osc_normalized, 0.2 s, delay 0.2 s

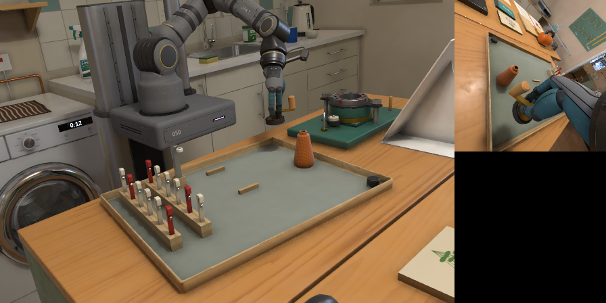R 425 103 971, -1 0 -100, 58 -82 -1, 4, tips 14 30 104, 17 42 105, 3 51 105. Base. Camera 1102 -629 1264, -72 59 -36, 66 75 -9

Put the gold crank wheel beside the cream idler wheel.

[0.034, 0.065, 0.030, -0.001, 0.002, 0.357, 1.00, 0.000, 0.000, 0.000, 0.000, 0.000, 0.000, 0.000, 0.000, 0.000, 0.000, 0.000, 0.000]
